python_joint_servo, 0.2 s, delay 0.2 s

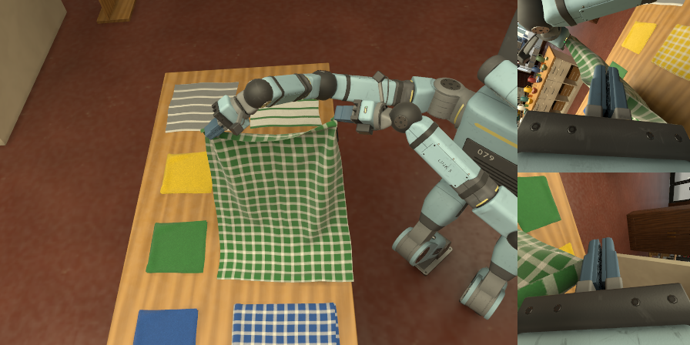R joints 103 49 -64 64 46 -77 134, 783 -596 508, 77 -38 -51, 35 -40 84, 2. L joints 107 -15 -65 68 73 -45 144, 517 -359 531, 33 -90 -28, -55 6 -83, 2. Torso joints 272. Camera 1197 166 1433, -35 -49 -80, -72 69 -10
right.servo_j([1.801, 0.855, -1.113, 1.116, 0.805, -1.340, 2.344])
right.gripper.move(0.002)
left.servo_j([1.868, -0.260, -1.141, 1.192, 1.273, -0.778, 2.518])
left.gripper.move(0.002)
torso.move(0.272)

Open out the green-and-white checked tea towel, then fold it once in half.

right.servo_j([1.796, 0.951, -1.150, 1.167, 0.885, -1.451, 2.323])
right.gripper.move(0.003)
left.servo_j([1.803, -0.323, -1.165, 1.215, 1.256, -0.698, 2.621])
left.gripper.move(0.003)
torso.move(0.270)
